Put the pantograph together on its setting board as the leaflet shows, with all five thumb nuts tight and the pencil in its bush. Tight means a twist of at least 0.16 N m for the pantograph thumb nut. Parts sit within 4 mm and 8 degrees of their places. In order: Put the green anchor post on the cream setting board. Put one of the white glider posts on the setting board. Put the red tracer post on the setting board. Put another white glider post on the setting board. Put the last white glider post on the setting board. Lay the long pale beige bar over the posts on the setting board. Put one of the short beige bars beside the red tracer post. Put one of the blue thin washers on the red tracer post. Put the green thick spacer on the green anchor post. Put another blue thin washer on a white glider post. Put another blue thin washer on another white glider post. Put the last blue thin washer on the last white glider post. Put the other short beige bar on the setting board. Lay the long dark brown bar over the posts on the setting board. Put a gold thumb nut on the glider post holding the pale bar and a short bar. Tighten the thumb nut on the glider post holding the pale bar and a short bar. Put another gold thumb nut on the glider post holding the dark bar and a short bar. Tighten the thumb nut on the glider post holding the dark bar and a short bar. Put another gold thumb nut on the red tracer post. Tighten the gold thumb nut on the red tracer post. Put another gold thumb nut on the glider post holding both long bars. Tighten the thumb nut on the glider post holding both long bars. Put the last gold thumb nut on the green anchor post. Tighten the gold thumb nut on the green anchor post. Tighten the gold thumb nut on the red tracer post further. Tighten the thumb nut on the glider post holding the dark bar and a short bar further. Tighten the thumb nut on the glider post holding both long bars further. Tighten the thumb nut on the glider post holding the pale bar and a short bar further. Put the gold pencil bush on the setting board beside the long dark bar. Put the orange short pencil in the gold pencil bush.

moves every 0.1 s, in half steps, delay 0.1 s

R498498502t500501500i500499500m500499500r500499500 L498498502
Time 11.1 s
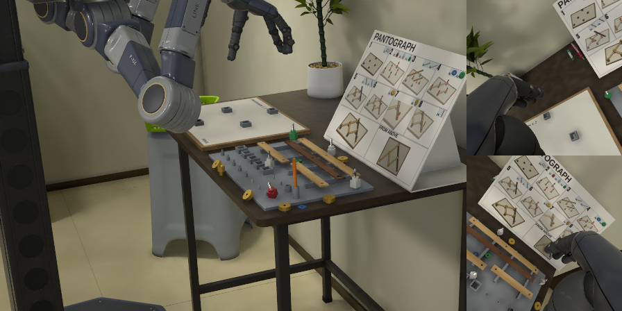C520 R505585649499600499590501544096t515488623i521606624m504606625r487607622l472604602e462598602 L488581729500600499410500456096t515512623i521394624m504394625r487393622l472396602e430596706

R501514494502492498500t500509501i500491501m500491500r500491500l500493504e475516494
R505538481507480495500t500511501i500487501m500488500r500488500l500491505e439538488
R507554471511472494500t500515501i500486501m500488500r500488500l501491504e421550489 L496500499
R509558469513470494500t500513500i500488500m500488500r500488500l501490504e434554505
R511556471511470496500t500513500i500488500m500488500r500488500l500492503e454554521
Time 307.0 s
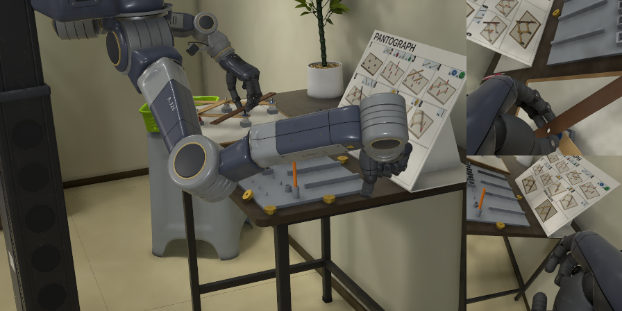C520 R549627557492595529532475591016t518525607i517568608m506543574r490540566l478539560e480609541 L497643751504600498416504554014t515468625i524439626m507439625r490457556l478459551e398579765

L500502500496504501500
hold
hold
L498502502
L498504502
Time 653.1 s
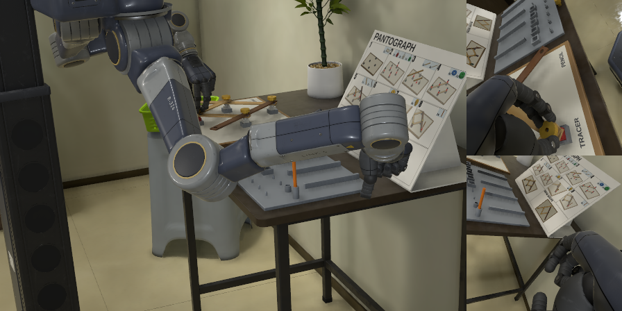C520 R549627557492595529532475591016t518525607i517568608m506543574r490540566l478539560e480609541 L463645761499600499444500583015t516469624i524440626m505438625r490457555l478458551e383598756

hold
Lt499473490i497518493
Lt498486496i499509497m500506498
Lt499500500i500499500m500500501
Lt500501500i499498500m500498500
Lt500502500i499497500m500497500
Lt499503499i499497499m500496499
Lt499508499i500489499m500491500r500502502l500501502
Li500488499m501490500r500501503l500501503
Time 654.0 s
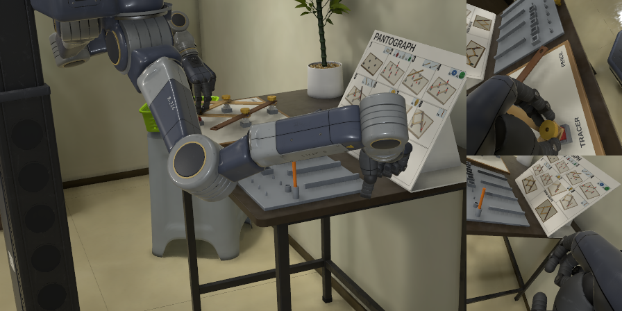C520 R549627557492595529532475591016t518525607i517568608m506543574r490540566l478539560e480609541 L463645761499600499444500583022t516472624i524436626m505435625r490457555l478458551e383597756

Lt499505500i500492499m501495500r500502507l500502506
Li500499500r500501506
Lr500501503l500500503
Lr500500502l500500502
Lr500500502
hold
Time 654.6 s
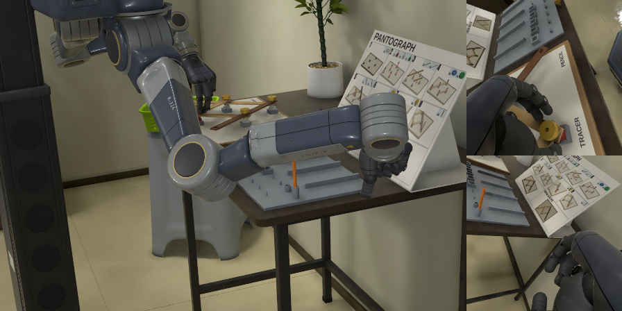C520 R549627557492595529532475591016t518525607i517568608m506543574r490540566l478539560e480609541 L463645761499600499444500583037t515479624i524427625m506427625r490460563l478460558e383597756

Lr500500502l501500501
Lr500500502
hold
L500500502l500501501
L500500502500480500500
L500500502500450500500
L498498500502430498500e445522465
L498498500502426498500
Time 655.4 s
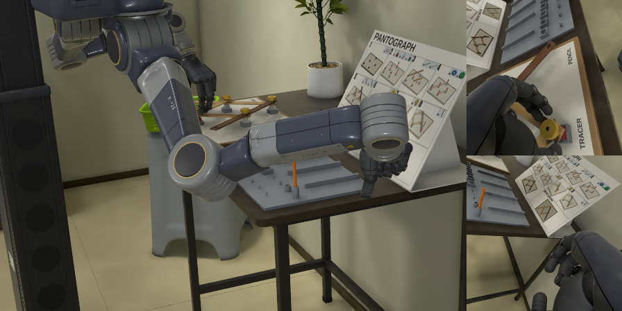C520 R549627557492595529532475591016t518525607i517568608m506543574r490540566l478539560e480609541 L464645762499600499431500572037t515479624i524427625m506427625r490460566l478461560e380600754

L498498500500446498500
L500500500498476500500
L500500500
Li500501500
Lt500496500i500505500m500504500
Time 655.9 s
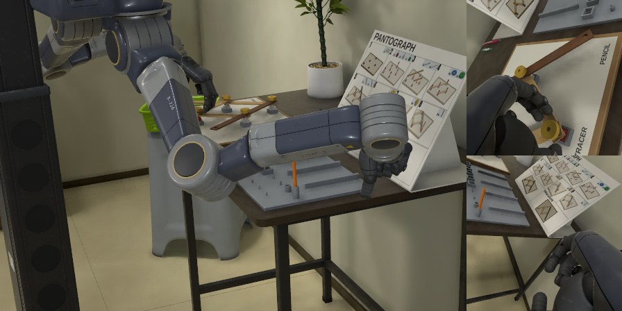C520 R549627557492595529532475591016t518525607i517568608m506543574r490540566l478539560e480609541 L465645762499600499408500540037t515479624i524427625m506427625r490460566l478461560e372603748

Li500505500
Lt500496500i500505500m500504500
Lt500497500i500505500m500504500
Lt500497500i500505500m500504500
Lt500497500i500506500m500504500
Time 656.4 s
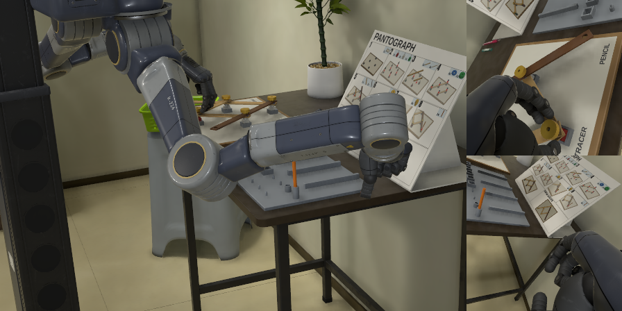C520 R549627557492595529532475591016t518525607i517568608m506543574r490540566l478539560e480609541 L464645762499600499409500541027t515475624i524434626m506432625r490460566l478461560e372603748

Lt500497500i500506500m500504500
Lt500496500i500500499m500504500
Lt500501500i500500499m500504500
Lm500504500
Lt500494499i499506499m500502499
Lt502482496i498510498m500507497r500500497l501499498
Lt502482495
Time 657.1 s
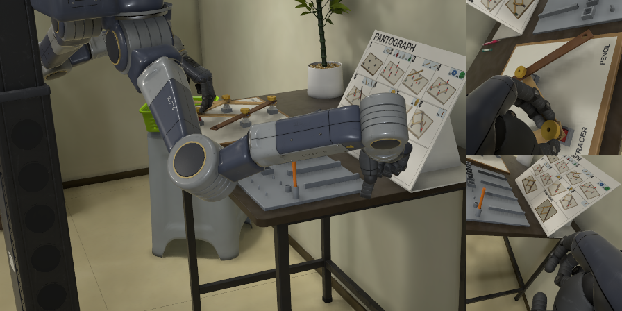C520 R549627557492595529532475591016t518525607i517568608m506543574r490540566l478539560e480609541 L465645762499600499409500541020t515473624i524437625m506438625r490460566l478461560e372603748

Lt502481494i499511496m499508496r500500497l501499497
Lt502480493i499512496m499509496r500500497l501500498
L498500500500508500500r500500497l500500498
L498500500500518500500t502480493i497513496m500509496r500500497l500500498
L498500500500526500500t502477492i497514495m500510496r500500497l500500498e515486517
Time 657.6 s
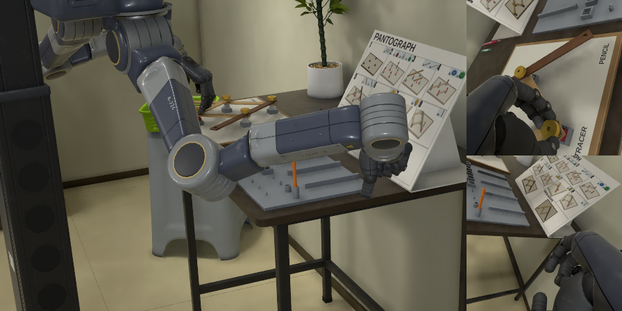C520 R549627557492595529532475591016t518525607i517568608m506543574r490540566l478539560e480609541 L464645762499600499409500542016t516470624i525438626m506439625r490460562l479460556e372603749

L498500500500530500500t501474490i497516494m500511495l500499498
L498500500500530500500t501473490i497517494m500511495r500499497l500499498
L498500500500530500500l500499498
L496500499500530500500t500473489l500499498
L496500499500530500500
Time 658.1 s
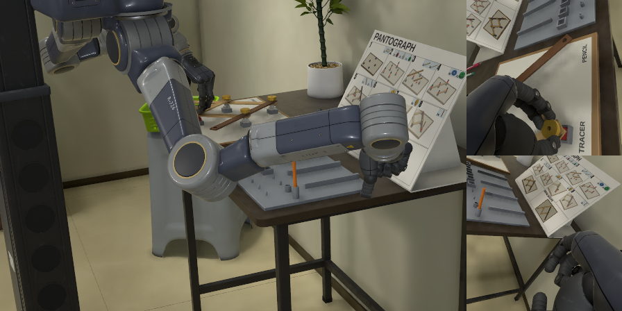C520 R549627557492595529532475591016t518525607i517568608m506543574r490540566l478539560e480609541 L464645762499600499422500562016t517470624i524438626m506440624r490459558l479459553e377600753

L496500497500530500500i497518493r499499499l500499499
L496500497500530500500t498474490m500509496
L496498497500524500500
L496498497500516500500t496474490r500499499e512488510
L494500497500512500500
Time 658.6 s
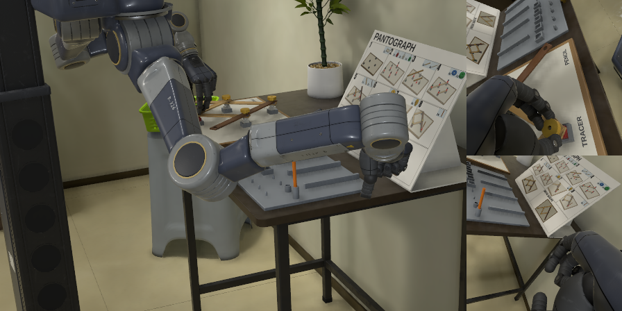C520 R549627557492595529532475591016t518525607i517568608m506543574r490540566l478539560e480609541 L464645762499600499442500582015t519469624i523437626m506442624r490458556l478458551e383598756

L494500497500512500500t495474490m500507497
L498498500500498500500
hold
Lt494474490
hold
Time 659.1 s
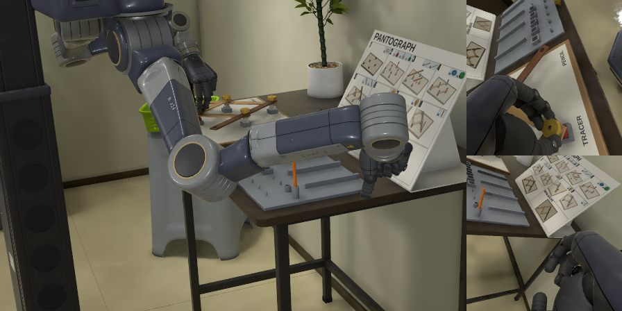C520 R549627557492595529532475591016t518525607i517568608m506543574r490540566l478539560e480609541 L464645762500600499445500583015t518469624i523437626m506441624r490457556l478458551e384597757

hold
Lt496483494i499512496m500505498
Lt499496499i500503499m500501499
Lt500501500i500499500m500499500
Lt500502500i499498500m500497500
Lt499503500i499497500m500496500
Lt499505500i500495500m500493500r500500501l500500501
Lt498508500i500493499m500488500r500500503l501502503
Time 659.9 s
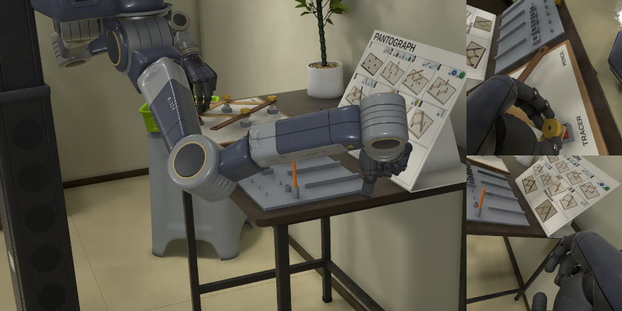C520 R549627557492595529532475591016t518525607i517568608m506543574r490540566l478539560e480609541 L464645762500600499445500583021t518472624i523434626m506438624r490457556l478458551e384597757

Lt498506500m501490501r500501504l501503504
Lt498503500i500497500m501495501r500502507l500501504
Lr500501504l500501502
Lr500500504l500500502
Lr500500502
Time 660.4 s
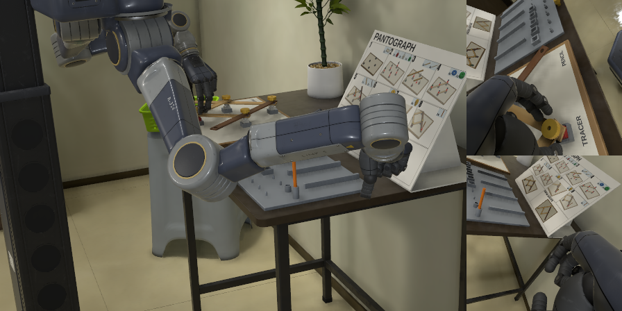C520 R549627557492595529532475591016t518525607i517568608m506543574r490540566l478539560e480609541 L464645762499600499445500584037t516479624i523427626m506428625r490459562l478460556e384597757

Lr500500502l500500502
Lr500500502
Lr500500502l500500502
Lr500501501
Ll501500501
hold
L498500498
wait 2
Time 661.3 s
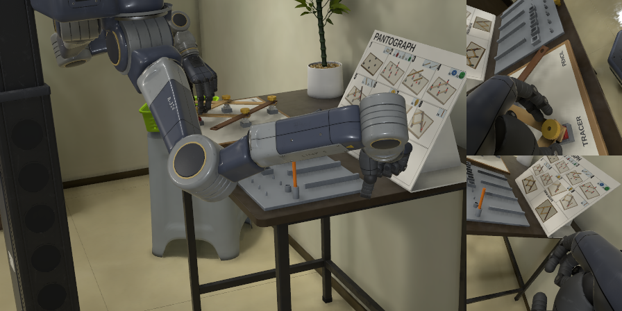C520 R549627557492595529532475591016t518525607i517568608m506543574r490540566l478539560e480609541 L464645762500600499445500584036t515479624i523427626m507428625r490460566l479460559e384597757

L500482500500490500500
L502466500500480500500
L502464498500472500500
L504470499500466500500t500501500i500499500m500498500e475494493
L509476498500462500500e477496494
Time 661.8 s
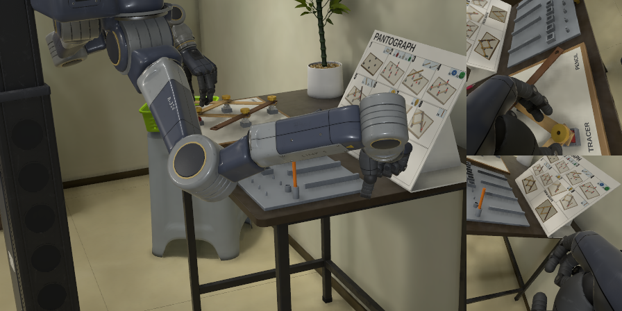C520 R549627557492595529532475591016t518525607i517568608m506543574r490540566l478539560e480609541 L465639762499600499432500573036t515479624i523427626m507428625r490460566l479460559e381597756

L513480494500462500500e481500492
L518484493500462498500e485500493
L520488492500462498500
L522490490500464500500
L524492490500464500500
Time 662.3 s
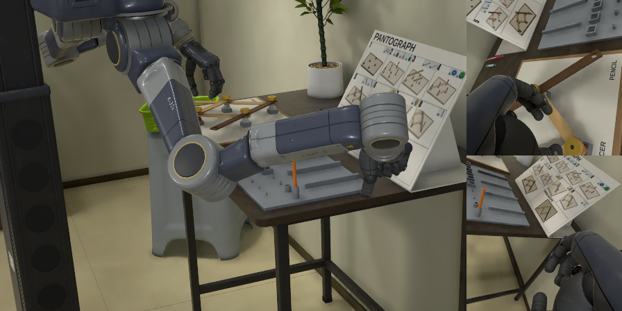C520 R549627557492595529532475591016t518525607i517568608m506543574r490540566l478539560e480609541 L470635760500600499411500545039t515480624i523426626m507426625r490460566l479460559e376596754

L524494492500462500500
L524496492500462500500
L524498492500462498500
L524498490500462498500e505494505
L524498490500462500500
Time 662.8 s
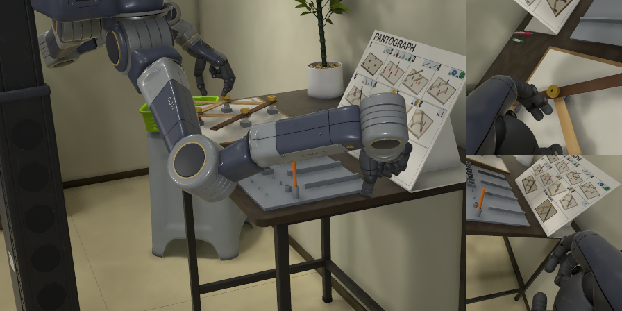C520 R549627557492595529532475591016t518525607i517568608m506543574r490540566l478539560e480609541 L478634758500600499401500511039t515480624i523426626m507426625r490460566l479460559e376597754

L524500492500462500500
L524500492500462498500
L524500492500462498500
L524500490500462500500
L524502492500462500500
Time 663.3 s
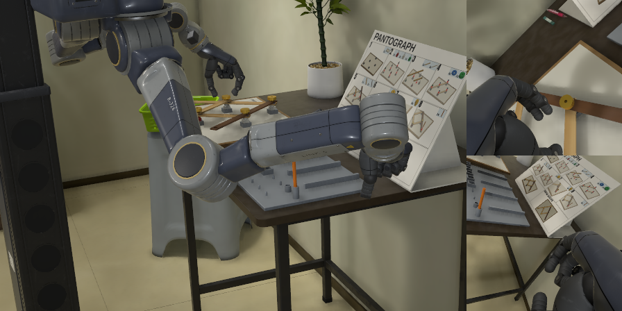C520 R549627557492595529532475591016t518525607i517568608m506543574r490540566l478539560e480609541 L485634756501600499403500475039t515480624i523426626m507426625r490460566l479460559e381596756

L524502492500462500500
L524504492500462500500e543504510
L524506492500462500500
L522508492500462500500
L520512492500462500500
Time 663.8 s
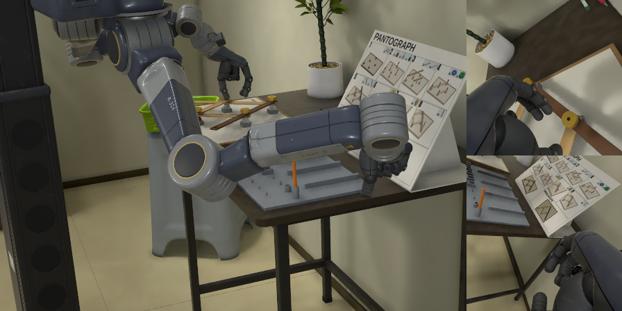C520 R549627557492595529532475591016t518525607i517568608m506543574r490540566l478539560e480609541 L492635755500600499416500446039t515480624i523426626m507426625r490460566l479460559e392598759

L518516493500462500500
L515520495500462500500
L511522496500464500500
L509524498500464500500e542512494
L504524499502464500500e538510493
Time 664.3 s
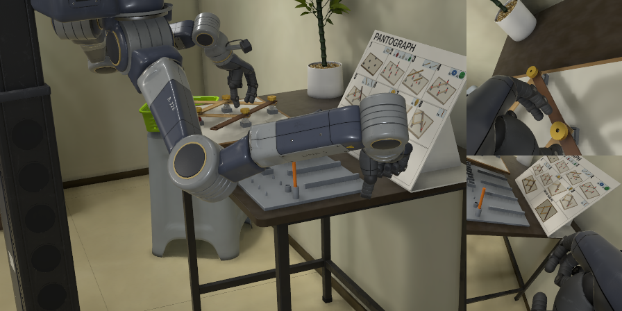C520 R549627557492595529532475591016t518525607i517568608m506543574r490540566l478539560e480609541 L497640753501600499443500418039t515480624i523426626m507426625r490460566l479460559e406603757

L502524498502478500500e524512492
L500520498500492500500e507510493
L498510500
hold
hold
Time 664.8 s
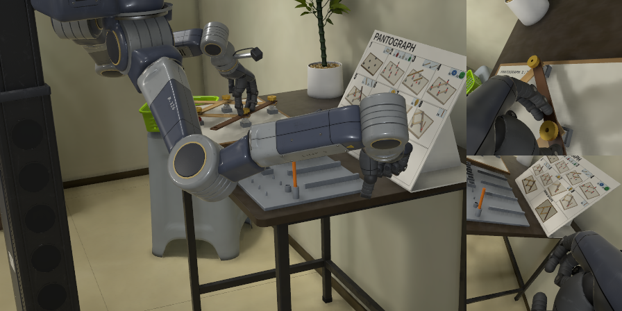C520 R549627557492595529532475591016t518525607i517568608m506543574r490540566l478539560e480609541 L498645753501600500455500411039t515480624i523426626m507426625r490460566l479460559e411606756

hold
Lt500495500i500506500m500505500
hold
Li500507500m500505500
Lt500496500i500507500m500505500
Lt500497500i500507500m500505500
Lt500496500i500507499m500505500
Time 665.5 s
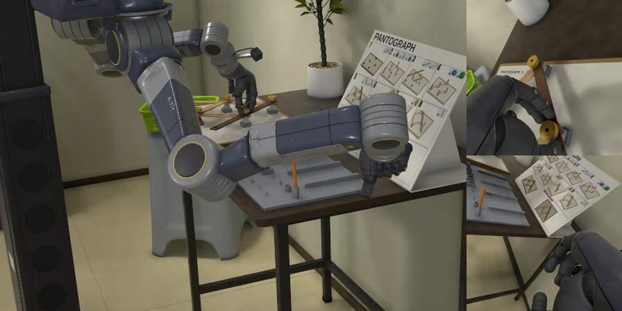C520 R549627557492595529532475591016t518525607i517568608m506543574r490540566l478539560e480609541 L498645753501600500455500411027t515475624i523434626m507432625r490460566l479460559e411606756

Lt500496500i500507499m500505500
Lt500501500i500502499m500505500
Lm500506500
Lt500493498i499504498m500503498
Lt501480495i499509498m499506497r500499498l500500498
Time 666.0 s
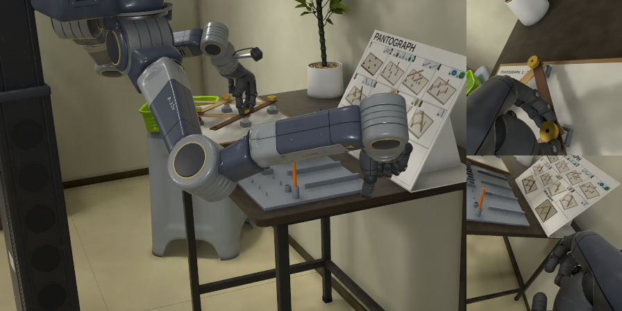C520 R549627557492595529532475591016t518525607i517568608m506543574r490540566l478539560e480609541 L498645753501600500455500411021t515474625i524439625m507438626r490460566l479460559e411605756

Lt502474492i498512497m499508495r500500497
Lt502478493i498511497l501500497
Li498512496m500510496r500500497
Lr500500497l501500498
L498500502500512500500l500500498
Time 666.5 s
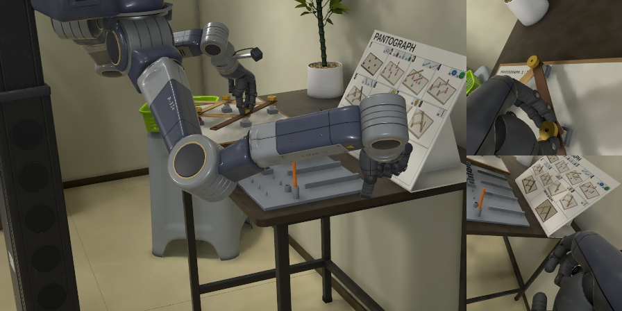C520 R549627557492595529532475591016t518525607i517568608m506543574r490540566l478539560e480609541 L498645753501600500455500411016t516470624i524440626m506438625r490460563l479460557e411606756

L498500500500532500500r500500497l500500498
L498500500500548500500
L498500500500554500500r500499497l500499498e451482511
L498500502498554500500t501478493i497512495m499511495l500499498
L498498502498552500500t502475491i497514494m499512494
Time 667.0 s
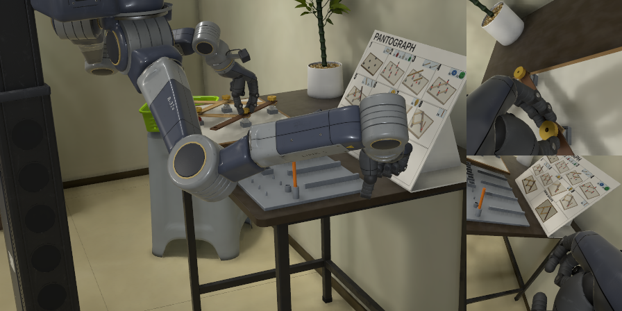C520 R549627557492595529532475591016t518525607i517568608m506543574r490540566l478539560e480609541 L498645753500600500429500429016t516470624i525440626m507438625r490460559l479460554e403603757

L498498502500552498500t502473490i497515494m499514494r499499499l500499498e464478508
L496500499500552498500t502471488
L496500499500552500500r500499499
L498500500498554500500r500499499
L498500502498554500500t502475491i496514495m500513494
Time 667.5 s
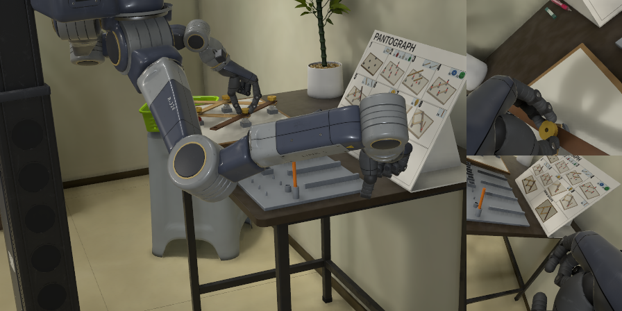C520 R549627557492595529532475591016t518525607i517568608m506543574r490540566l478539560e480609541 L498645752500600500406500466015t515470624i525441625m506438625r490458557l479459551e394597759

L498500502500552500500t503473490r500499499
L498500502500552500500t503472489i496516494m500514493e507486507
L498498500500554498500
L498498500500554498500
L498500500500554500500
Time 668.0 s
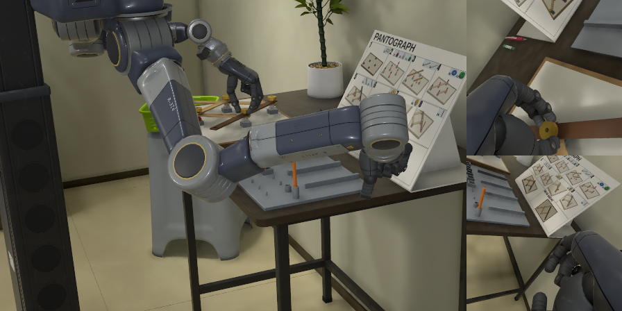C520 R549627557492595529532475591016t518525607i517568608m506543574r490540566l478539560e480609541 L497645752500600499402500520016t516470624i524440626m507438625r490457556l479459551e394593761

L498500500500554500500t501479493i497512496m499511496l500499500
L498500500500554500500e540496503
L498500502500554500500t501480494m499510496
L500500502500554500500t501477492i498513495m499512495
L498500500500552500500t501478493m499511495
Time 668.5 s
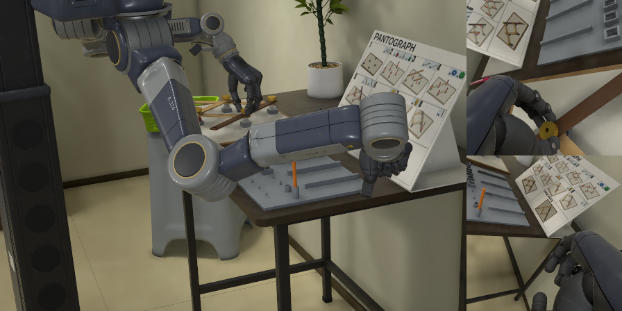C520 R549627557492595529532475591016t518525607i517568608m506543574r490540566l478539560e480609541 L497645751499600499421500561016t516470624i524440626m506438626r490457556l478458551e403594762

L498500502500552500500t501475491i497514495m499512494e553486502
L498500502500554500500t501474490i497514495
L498500502502554500500t502472489i497515494m500513494
L500500500502552500500t502471489
L500500500500552500500e558480493
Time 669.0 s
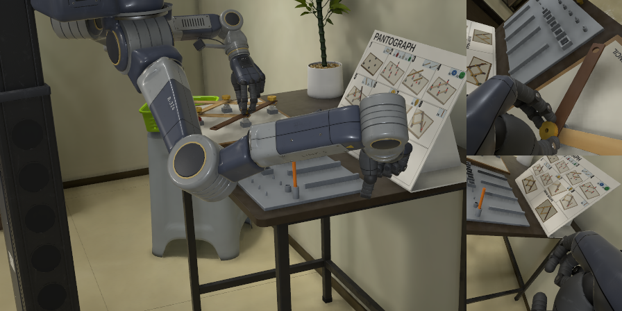C520 R549627557492595529532475591016t518525607i517568608m506543574r490540566l478539560e480609541 L496645752499600499465500594015t516470624i524441626m505439625r490457556l478458551e417591761

L498498500500542500500
hold
hold
L498500502
hold
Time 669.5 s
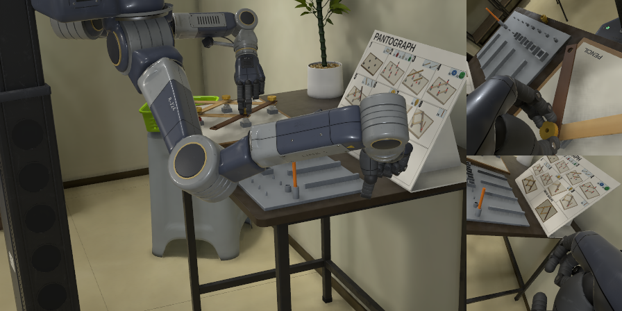C520 R549627557492595529532475591016t518525607i517568608m506543574r490540566l478539560e480609541 L496645752499600500492500600015t516470624i525441625m506439625r490457556l478458551e426588760

hold
hold
hold
hold
L500500502
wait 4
Lt501478492i497512495m500510495l500501500
Lt500492498i499504499m500504499l500501500
Lt500501500i500499500m500499500l500499500
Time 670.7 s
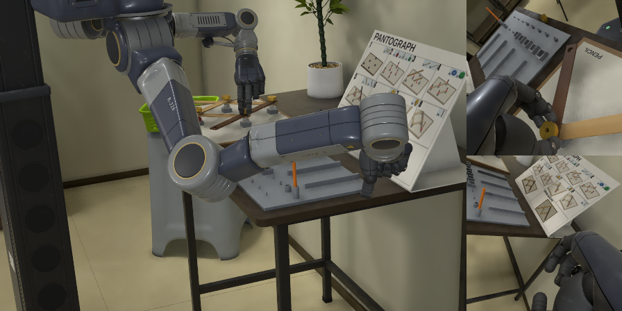C520 R549627557492595529532475591016t518525607i517568608m506543574r490540566l478539560e480609541 L496645752498600500492500600016t516470624i525441625m506438625r490457555l477458551e426588760

Lt500502500i500498500m500498500l500499500
Lt500503500i500497500m500497500
Lt500504500i500496500m500496500
Lt499508500i500488500m500490500r500502504l501502503
Lt499506500i500487499m500492499r500501504l501503505
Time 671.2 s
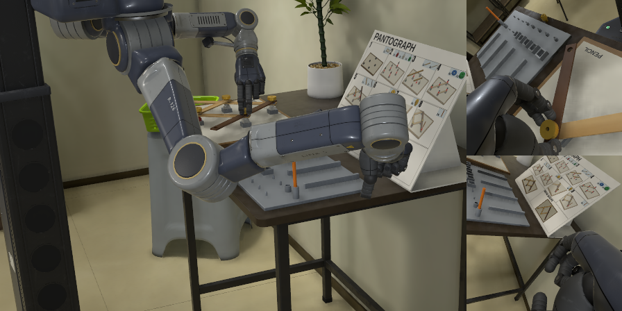C520 R549627557492595529532475591016t518525607i517568608m506543574r490540566l478539560e480609541 L496645752499600500492500600025t516475624i525436626m506434626r490457555l477457551e426588760

Lt499503500i499489499m500495500r500502507l502503505
L496500499i498496500r500501504l501501504
L496500499500494498500i499502500r500500502l500500503
L498500500500460498500r500500502l500500503
L498500502500422500500i500503500r500500502l500500502e421520512
